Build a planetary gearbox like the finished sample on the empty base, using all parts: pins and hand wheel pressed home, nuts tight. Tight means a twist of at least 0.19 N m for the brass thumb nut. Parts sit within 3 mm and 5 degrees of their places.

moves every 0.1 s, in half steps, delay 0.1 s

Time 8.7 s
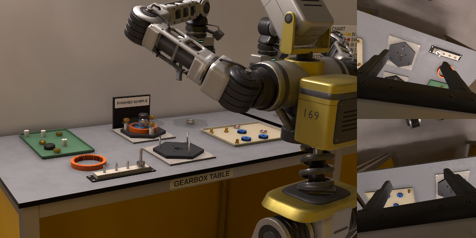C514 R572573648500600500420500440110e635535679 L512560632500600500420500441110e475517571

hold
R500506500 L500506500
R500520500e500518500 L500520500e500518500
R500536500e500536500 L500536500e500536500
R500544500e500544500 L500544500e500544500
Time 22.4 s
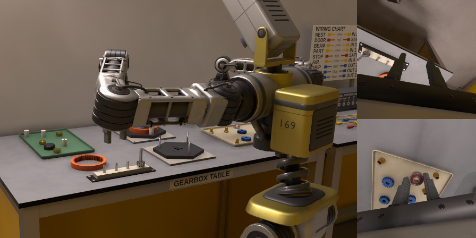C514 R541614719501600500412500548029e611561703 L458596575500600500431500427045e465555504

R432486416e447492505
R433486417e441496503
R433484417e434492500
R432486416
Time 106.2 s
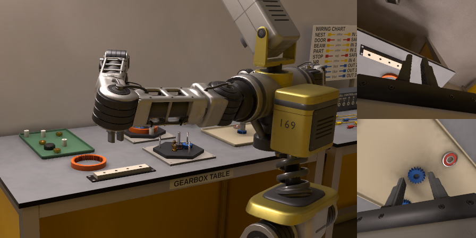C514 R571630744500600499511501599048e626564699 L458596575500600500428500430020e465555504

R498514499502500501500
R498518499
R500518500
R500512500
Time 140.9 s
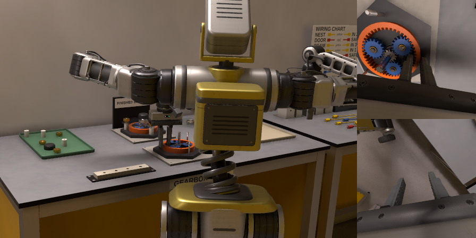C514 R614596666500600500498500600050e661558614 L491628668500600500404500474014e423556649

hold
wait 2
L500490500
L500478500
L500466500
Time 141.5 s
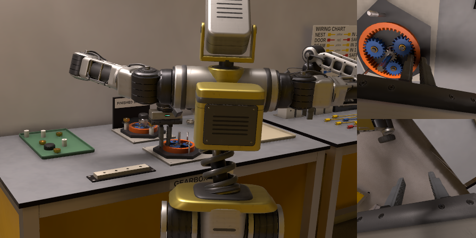C514 R614596666500600500498500600050e661558614 L491626667500600500404500474014e423555648

L500458500
L500450500
L496446500
L471450504500498500500
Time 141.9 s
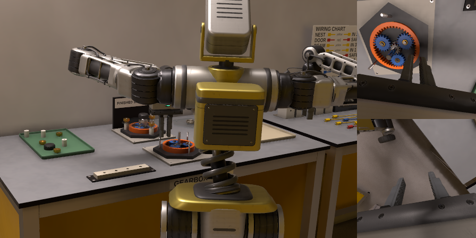C514 R615596666500600500498500600050e661558614 L491616667500600500404500474014e422551646

L441460508500494500514
L417480509500492500500
L405494513500492500500
L401504513499492502500
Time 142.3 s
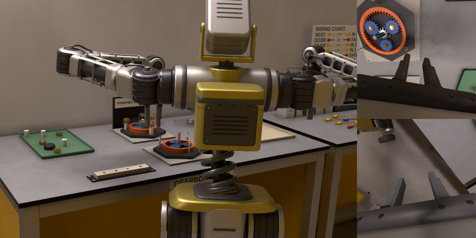C514 R614596666500600500498500600050e661558614 L475610669501600500405501469028e412552632

L399510513499492502500
L399514513499492502500
L399514513500490500500
L401512513500490500500
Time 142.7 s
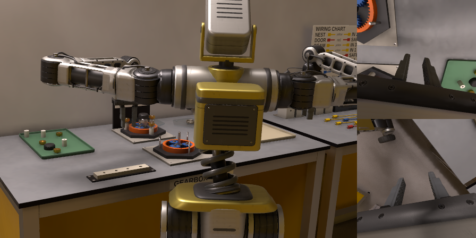C514 R614596666500600500498500600050e661558614 L453613672501600500407501463028e405557617

L401512513501492503500
L401512513501492503500
L399512511499492502500
L399514513500492500500
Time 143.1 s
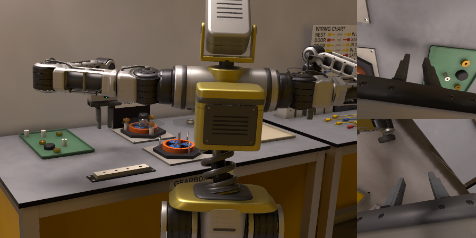C514 R615596666500600500498500600050e661558614 L431615674500600500410500457028e403559608

L401516513500492500500
L403518512499490502500
L408520512501492503500
L421524510502494501500
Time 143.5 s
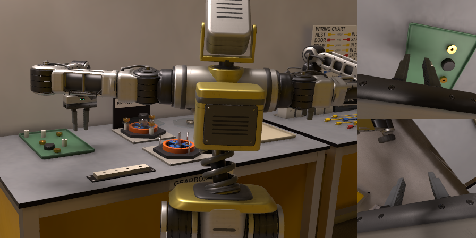C514 R615596666500600500498500600050e661558614 L410619677500600500413500451028e403560605

L437528508500494500500
L461528506499494502500
L480526503
L493516502
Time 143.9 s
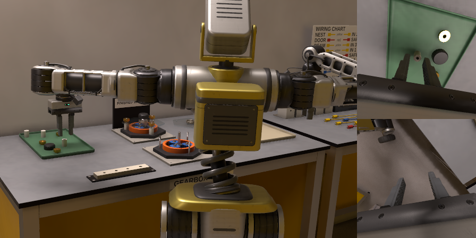C514 R614596666500600500498500600050e661558614 L400625678500600499414500448028e403561607

hold
hold
hold
L499504497
L499510497503498499500
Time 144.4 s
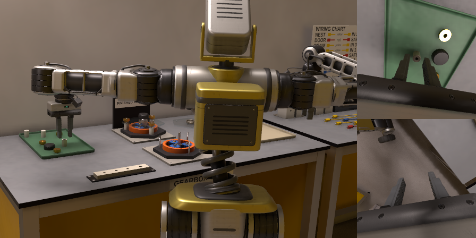C514 R615596666500600500498500600050e661558614 L400626678500600500414500448028e403561607

L501516498
L503518499
L502520501
L500516500
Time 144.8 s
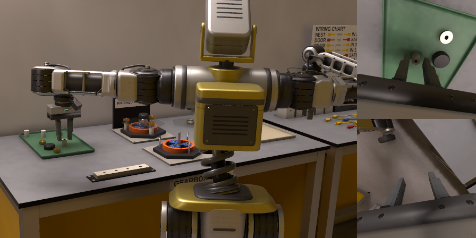C514 R614596666500600500498500600050e661558614 L400629678500600501415500447028e403561606

L500510500
hold
hold
L500500500500500500472
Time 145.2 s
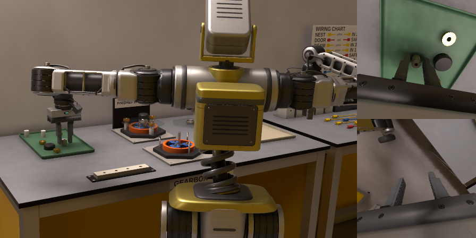C514 R614596666500600500498500600050e661558614 L400631678500600501415500448028e403561607

hold
hold
hold
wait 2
L500484500
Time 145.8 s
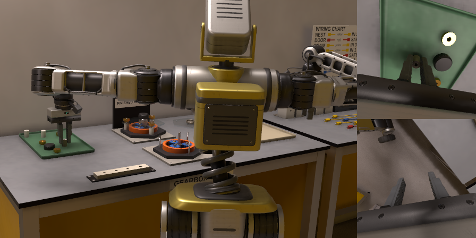C514 R614596666500600500498500600050e661558614 L400631678500600501415500448017e403561607

L504468500
L526454495
L554452488
L581460484
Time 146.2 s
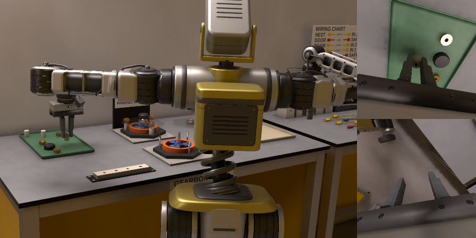C514 R614596666500600500498500600050e661558614 L406623677500600501415501448017e403561604

L600472480
L607480479
L609486478
L612490477
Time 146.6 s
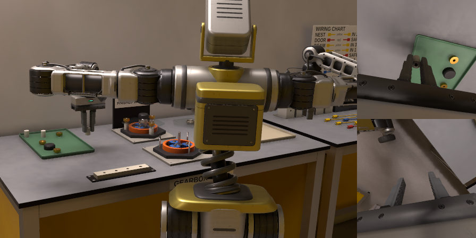C514 R615596666500600500498500600050e661558614 L425618673499600501415500447017e403561603

L612490477
L609490478
Re498500499 L609490478e512488554
L609490478
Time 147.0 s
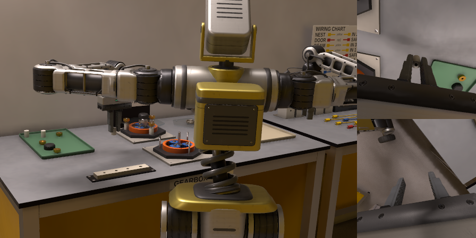C514 R614596666500600500498500600050e661558614 L452616667500600501415500447017e404559613

L609488478
L609490478
L609490478
L609490478e551480595
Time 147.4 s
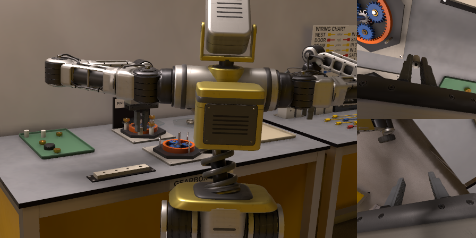C514 R614596666500600500498500600050e661558614 L476613663500600501415500448017e411557631

L609490478
L609490478
L609494478
L597498482
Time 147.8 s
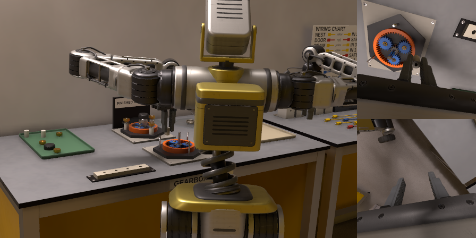C514 R614596666500600500498500600050e661559614 L499611658500600501415500448017e428553652

L581502484
L556510487
L534514494
L516512498
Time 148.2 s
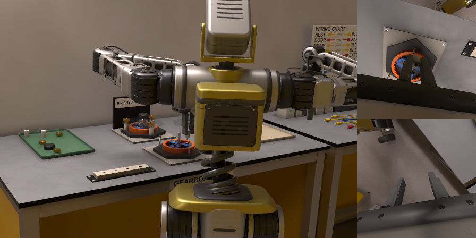C514 R615596666500600500498500600050e661559614 L512613656500600501415500448017e441553662

L504508500
hold
hold
hold
L500504500e500494500
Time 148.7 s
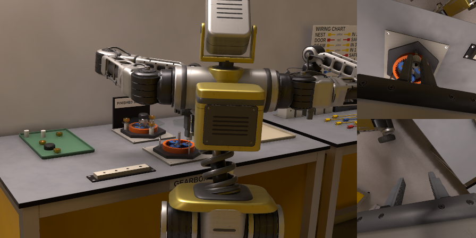C514 R614596666500600500498500600050e661559614 L513614655500600501415500448017e441554662

L500508500
L500508500
L500506500
L500506500
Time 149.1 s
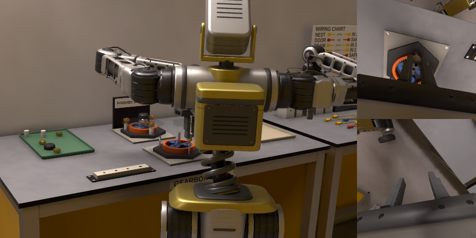C514 R615596666500600500498500600050e661559614 L513615655500600501415500448017e441554662

L500508500
hold
hold
hold
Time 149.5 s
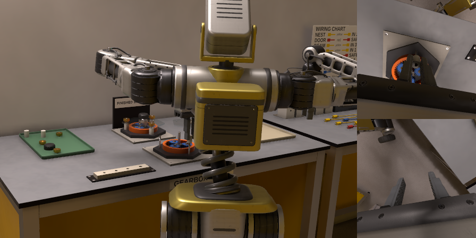C514 R614596666500600500498500600050e661559614 L513617655500600501415500448017e441554662

L500510500
L500520500
L500528500
L499532502
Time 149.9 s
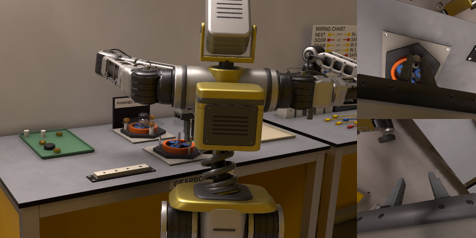C514 R614596666500600500498500600050e661559614 L513619655500600501415500448017e442557663

L500532500
L500530500
L500524500
L500514500
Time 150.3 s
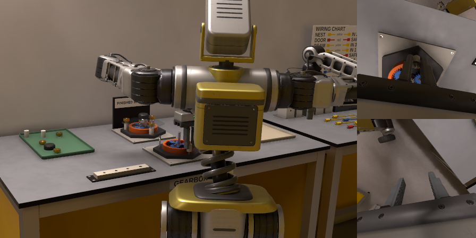C514 R614596666500600500498500600050e661559614 L513626656500600500415500447017e442561663

L500506500
hold
hold
L500500500500500500510
L500500500500500500508
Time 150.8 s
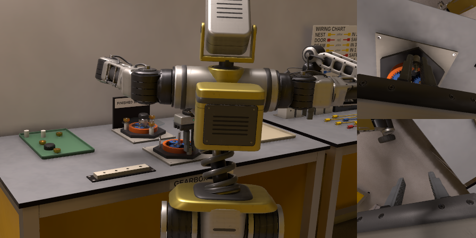C514 R614596666500600500498500600050e661559614 L513627656500600501415500448017e442561663

hold
hold
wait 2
L500490500
L500478500
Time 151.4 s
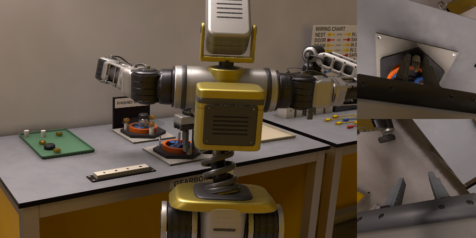C514 R614596666500600500498500600050e661559614 L513627656500600501415500448025e442561663

L500468500
L498456499
L492438503502502501500
L482422508503504503500
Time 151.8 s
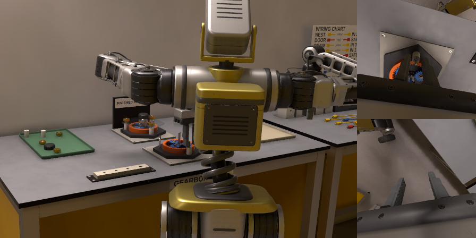C514 R615596666500600500498500600050e661559614 L513619656500600501415501448025e441555662

L456422515505506504500e456452468
L431432523507506505500e433462451
L410456528507506505500e418484434
L401480530505506504500
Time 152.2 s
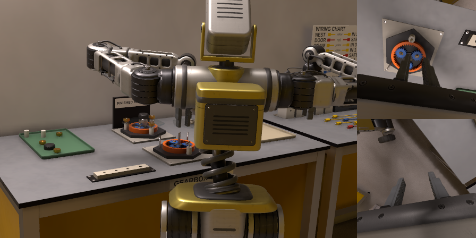C514 R614596666500600500498500600050e661559614 L501603659498600505413501451025e428548652

L395498533505506504500
L395508533507506505500
L395514533507506505500
L395514535507508505500
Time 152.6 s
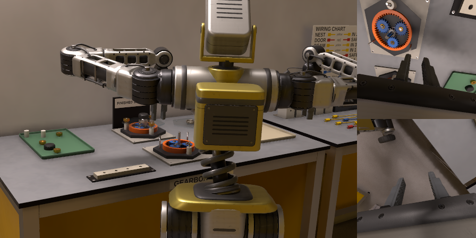C514 R614596666499600500498500600050e661559614 L479603666496599510410501456025e412553633

L395514535507508505500
L397514533507506505500
L397514533507506503500
L395514533507506503500
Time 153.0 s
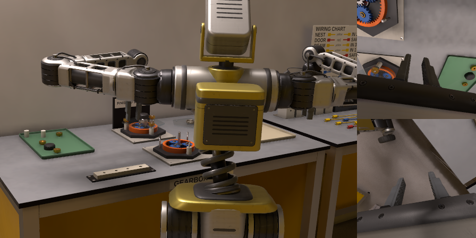C514 R614596666499600500498500600050e661559614 L456606673494599515408500460025e405558616

L395514533507506505500
L396514535507506505500
L396514535509506504500
L397512533509506504500
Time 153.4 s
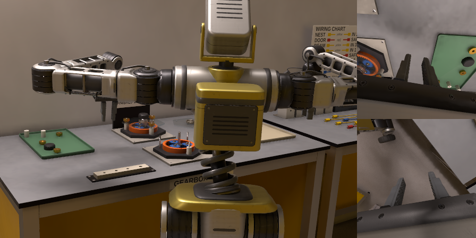C514 R615596666500600500498500600050e661559614 L434609680493598520407500464025e403560605

L397512533507506503500
L397512533507506503500
L397514533507506503500
L397514533507506503500
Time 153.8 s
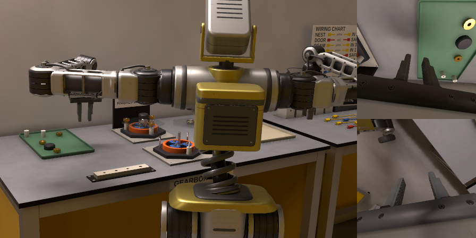C514 R614596666500600500498500600050e661559614 L411612687492596526405501469025e403561602

L396512535507506503500
L396512535509506504500
L398514536509508504500
Re500502500 L401514535507508503500e506494541
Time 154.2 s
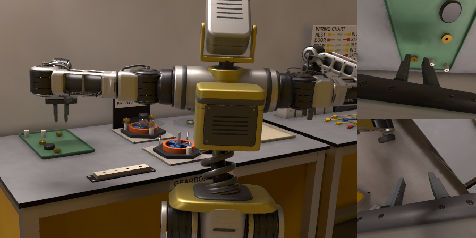C514 R614596666500600500498500600050e661559614 L388615694492595531404500473025e403561606

L401518535507506503500e508496552
L403520536507506503500e512502563
L416528530507504503500e518510569
L432528527506504502500
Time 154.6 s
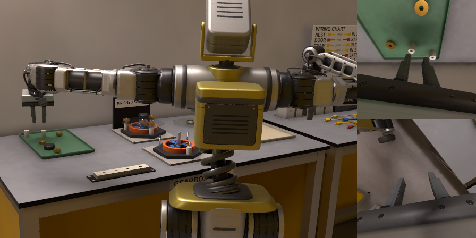C514 R614596666500600500498500600050e661559614 L367619700492593536402500478025e406561619

L459530518504504501500
L480526512504502501500
L493516508
L499506504
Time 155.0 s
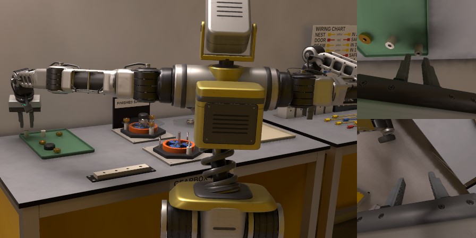C514 R614596666500600500498500600050e661559614 L358625703492592539402500480025e409565628

hold
hold
L502504501
L500510500501500498500
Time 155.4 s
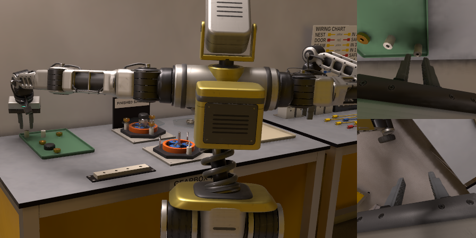C514 R615596666500600500498500600050e661559614 L358625704492592539402500480025e409565628

L500516500
L500518500
L500518500
L500514500
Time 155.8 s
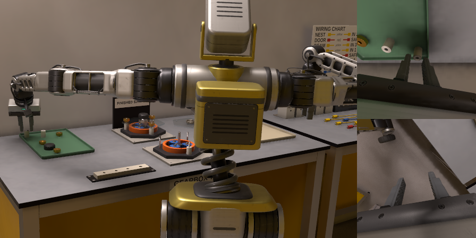C514 R614596666500600500498500600050e661559614 L358628704492592540402501480025e410566629

L502508501
hold
hold
L498500499502500501475
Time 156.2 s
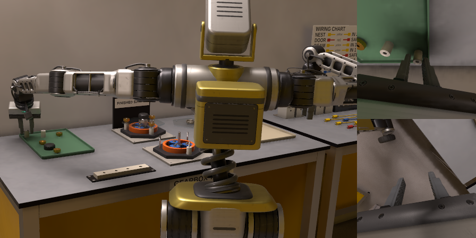C514 R614596666500600500498500600050e661559614 L358630704492591540402500480025e410567629

hold
L501500498500500500500
hold
L500500500
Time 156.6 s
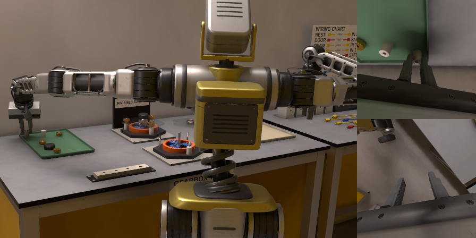C514 R614596666500600500498500600050e661559614 L358630703492591540402500480017e410567628

hold
hold
L500484500
L504466500500502500500
L521450495500514500500
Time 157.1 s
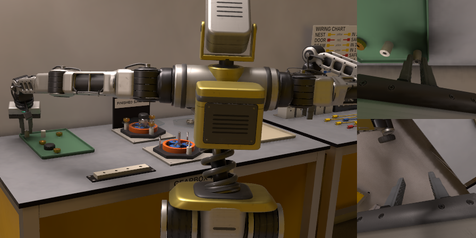C514 R614596666500600500498500600050e661559614 L358628704492591540402500480017e409565627

L544442491500526500500
L571448482500534500500
L592462478500538500500
L602474475500540500500
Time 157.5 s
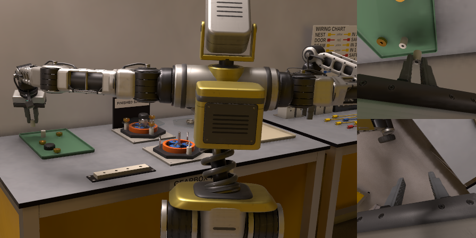C514 R614596666500600500498500600050e661559614 L370617701499591541400499500017e404561613

L606484474499540497500
L607490472499540497500
L609492473499540497500
L609492473499540497500
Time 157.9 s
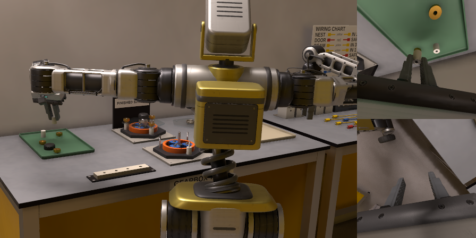C514 R614596666500600500498500600050e661559614 L393613695511591539404499529017e403560603

L607492472499540497500
L607494472500540500500
L608494471500540500500
L607492472498540499500
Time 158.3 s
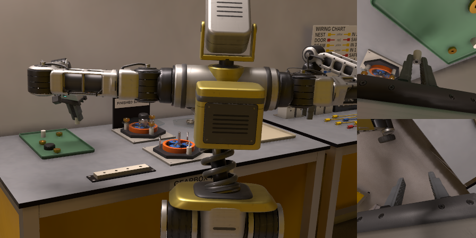C514 R614596666500600500498500600050e661559614 L416612690522591534417499555017e403559598

L605492472499540497500
L605494472499540497500
L606492470498540499500
L606492470500538500500
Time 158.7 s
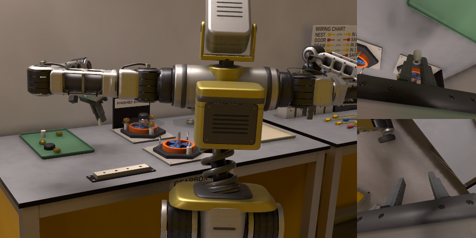C514 R614596666500600500498500600050e661559614 L438610684531591526437500577017e403560600

L605492472501538498500
L603492471501540498500
Re500502500 L603492471498540499500e507496550
L603496471498538499500
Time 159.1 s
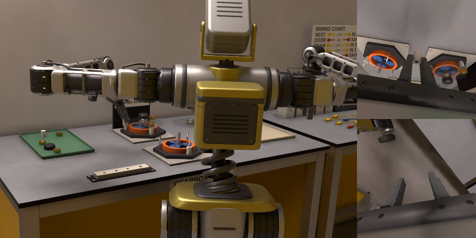C514 R614596666500600500498500600050e661559614 L461608677537591516462500592017e404560608

L601500472500538500500
L592508473500536500500
Re500502500 L578512476501530498500e517496556
L553520484501522498500
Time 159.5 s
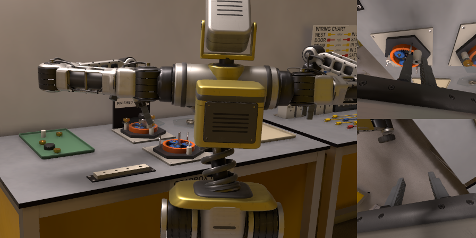C514 R614596666500600500498500600050e661559614 L482609671540592504488500599017e407560622

L527522491500514500500
L510518495500508500500
L503510499
hold
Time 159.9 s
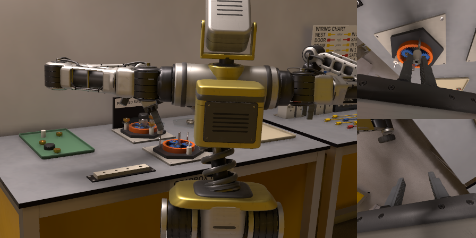C514 R614596666500600500498500600050e661559614 L488613670540592501498500600017e408560625

hold
hold
L499502502
L500504504
L500506504
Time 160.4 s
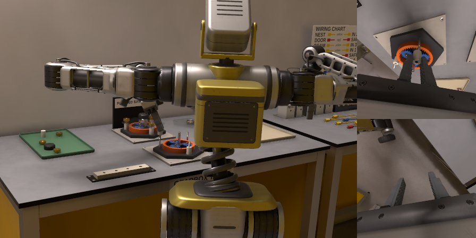C514 R614596666500600500498500600050e661559614 L488614670540591501498500600017e408561625

L499506502
L500506500
L500508500
hold
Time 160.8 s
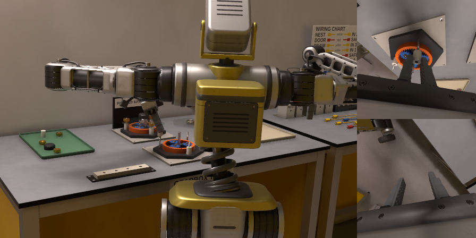C514 R614596666500600500498500600050e661559614 L488615670540591501498500600017e408561626

hold
hold
L500510500
L500522500
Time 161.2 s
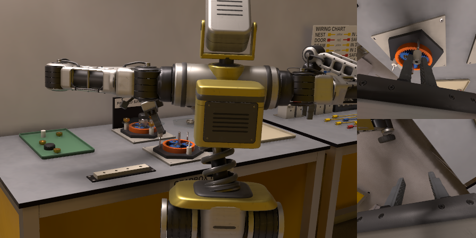C514 R615596666500600500498500600050e661559614 L488616670540591501498500600017e408561626

L500528500
L500530500
L500532500
L500530500
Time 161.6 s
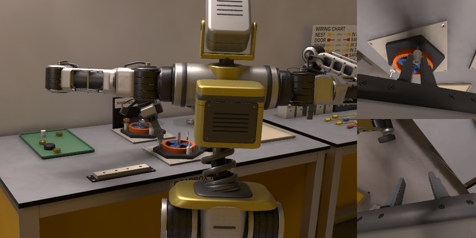C514 R614596666500600500498500600050e661559614 L488623670540591501498500600017e409563626

L500524500
L500514500
L500506500
hold
